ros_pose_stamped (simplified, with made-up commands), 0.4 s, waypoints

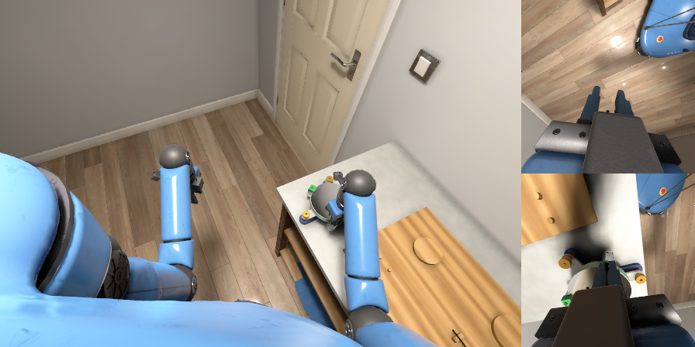R 479 -113 98, 0 0 -100, -61 79 0, 6. L 419 363 98, 4 -2 -100, -99 -10 -4, 30. Base. Camera 97 21 852, 53 17 -83, 31 -95 0
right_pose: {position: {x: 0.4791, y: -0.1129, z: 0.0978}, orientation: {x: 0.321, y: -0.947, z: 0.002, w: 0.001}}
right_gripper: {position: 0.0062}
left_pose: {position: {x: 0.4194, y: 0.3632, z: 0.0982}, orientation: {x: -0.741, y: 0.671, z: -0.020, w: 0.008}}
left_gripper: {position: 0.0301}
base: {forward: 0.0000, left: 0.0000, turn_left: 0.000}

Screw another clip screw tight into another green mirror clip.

right_pose: {position: {x: 0.4798, y: -0.1117, z: 0.0965}, orientation: {x: 0.231, y: -0.973, z: 0.002, w: -0.002}}
right_gripper: {position: 0.0171}
left_pose: {position: {x: 0.4199, y: 0.3635, z: 0.0978}, orientation: {x: -0.742, y: 0.671, z: -0.020, w: 0.008}}
